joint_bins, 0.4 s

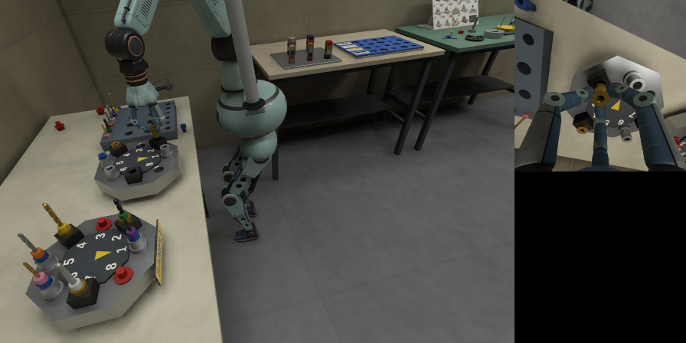R joints -56 20 108 -8 48 -29, 248 384 1002, 0 0 -100, -1 100 0, 20, tips 0 -19 146, 17 9 147, -14 8 146. Torso joints 287. Base. Camera -53 1188 1437, -3 -77 -63, -100 8 -5

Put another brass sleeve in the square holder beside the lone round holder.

129 133 128 129 125 126 10 128 128 128 128 128 128 128 128 128 128 128 128 128
